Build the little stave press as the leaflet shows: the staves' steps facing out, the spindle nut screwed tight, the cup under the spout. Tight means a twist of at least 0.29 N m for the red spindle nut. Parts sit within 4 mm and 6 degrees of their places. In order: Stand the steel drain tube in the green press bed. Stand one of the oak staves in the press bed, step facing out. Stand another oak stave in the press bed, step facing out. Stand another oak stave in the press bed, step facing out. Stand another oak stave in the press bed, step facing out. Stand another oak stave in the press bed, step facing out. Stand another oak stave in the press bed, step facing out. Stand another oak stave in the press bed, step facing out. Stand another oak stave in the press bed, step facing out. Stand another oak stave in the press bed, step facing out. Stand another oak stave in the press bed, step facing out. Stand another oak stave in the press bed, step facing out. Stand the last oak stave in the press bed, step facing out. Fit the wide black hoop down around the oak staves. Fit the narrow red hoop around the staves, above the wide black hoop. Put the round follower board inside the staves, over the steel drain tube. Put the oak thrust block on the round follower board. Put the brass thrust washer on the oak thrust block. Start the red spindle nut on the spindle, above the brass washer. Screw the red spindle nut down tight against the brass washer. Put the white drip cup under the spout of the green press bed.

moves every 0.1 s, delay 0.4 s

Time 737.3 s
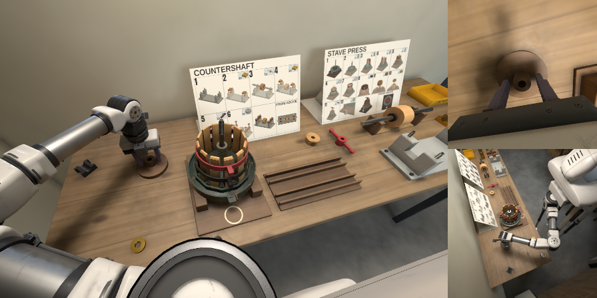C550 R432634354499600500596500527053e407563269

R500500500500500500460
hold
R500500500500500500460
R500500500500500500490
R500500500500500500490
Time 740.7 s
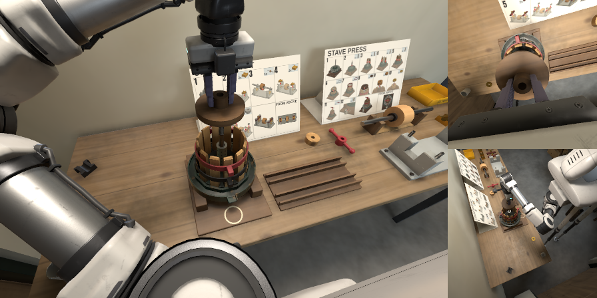C550 R497561340498600501596501526033e427527289

R499504500
R500509499
R500512499
R500513500
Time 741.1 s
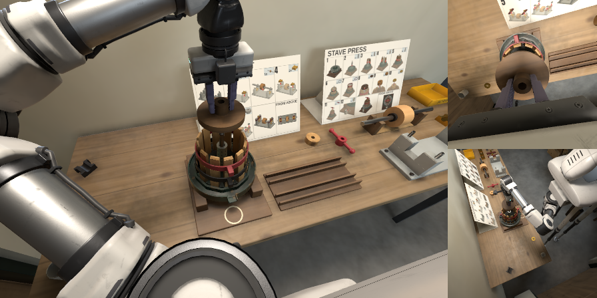C550 R497564340499600501596501526033e426529289

R500517500
R500522500
R500527499
R501530499
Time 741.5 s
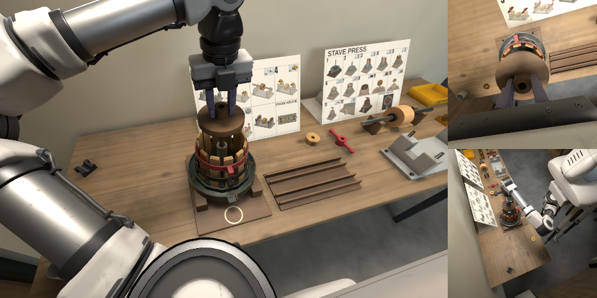C550 R497568340499600501596501526033e426530289

R500530499
R500527500
R500521500
R501514500
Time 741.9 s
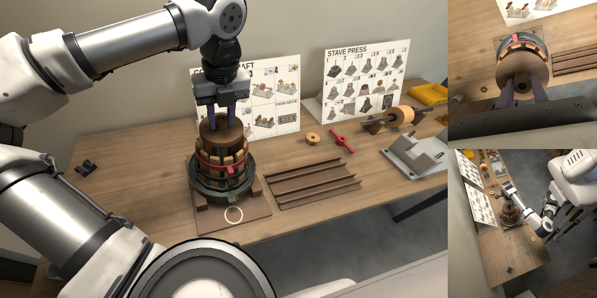C550 R497578340499600501596501526033e424533289

R501507500
hold
hold
R500500499500500500515
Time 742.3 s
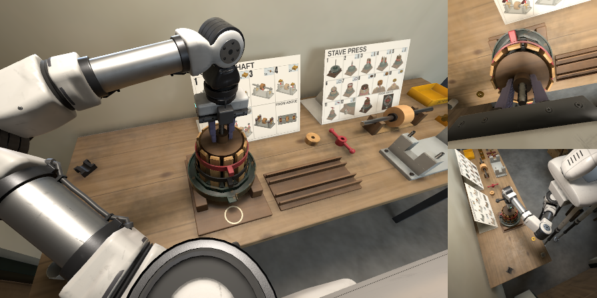C550 R497587340499600501596501526033e422537290

hold
hold
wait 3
R499498501
R499488501e500499500
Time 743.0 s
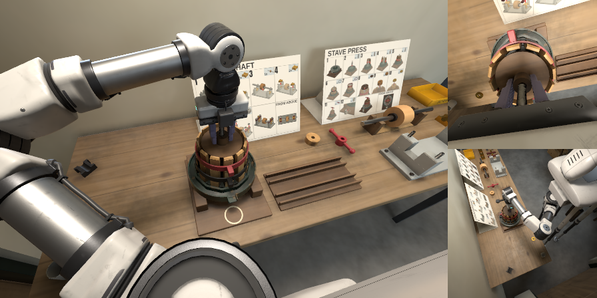C550 R497589340499600501596501527037e422538290

R500475500
R500460500
R500451501
R500456501
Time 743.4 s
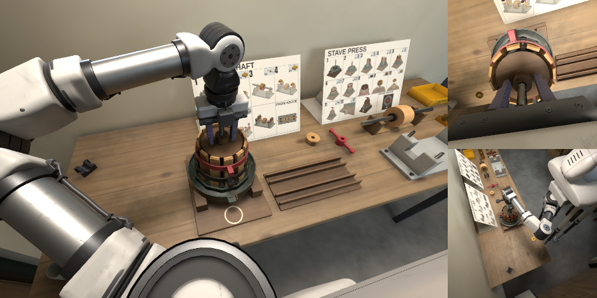C550 R497589340499600501596501527048e422538290

R500468500
R499484500
R500494500
hold
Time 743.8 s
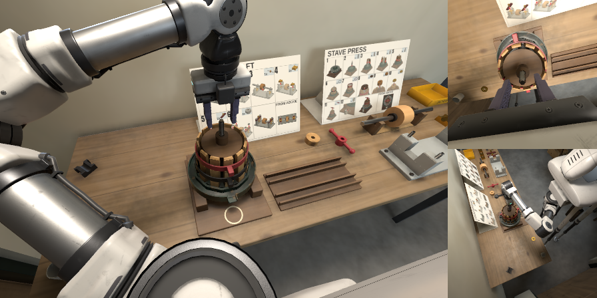C550 R497574340499600501596501527048e424533289

hold
hold
B498497500
B495492500
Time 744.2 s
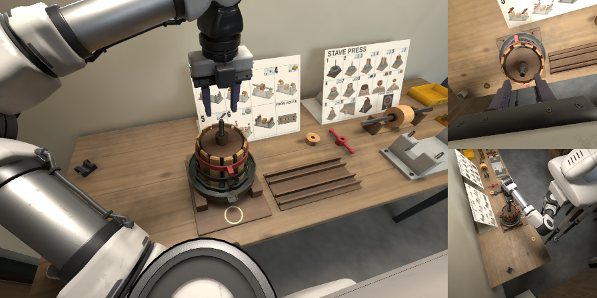C550 R497565340499600501596501526048e426529289

B492485500
B489479500
B486474500
B483469500
B480465500
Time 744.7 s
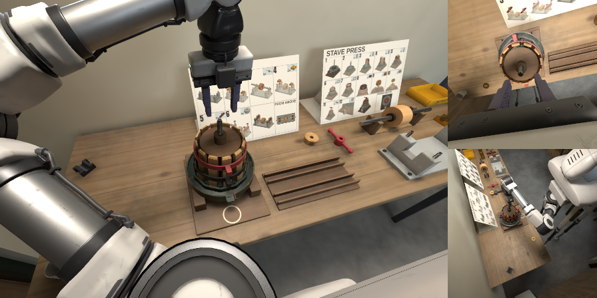C550 R497566340499600501596501526048e427529289

B478462500
B477459499
B477457499
B476456500
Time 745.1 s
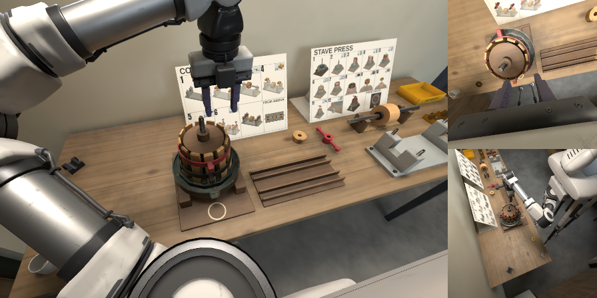C550 R497566340499600501596501526048e426529289

B476457500
B476458500
B477459500
B479461500
